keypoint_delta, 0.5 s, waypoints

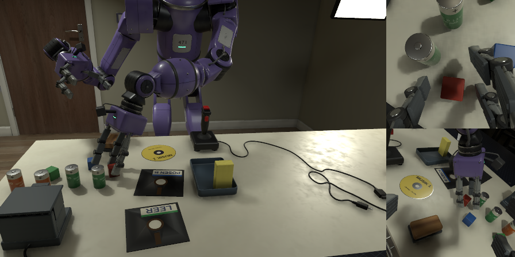R -338 245 899, 69 43 -58, -58 -14 -80, 128. L -228 409 683, -33 89 -30, -68 0 74, 61. Camera 450, 1 39 92, 100 -3 0

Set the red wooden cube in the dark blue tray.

R500500500503501504498499497 L500500501527500468473499527
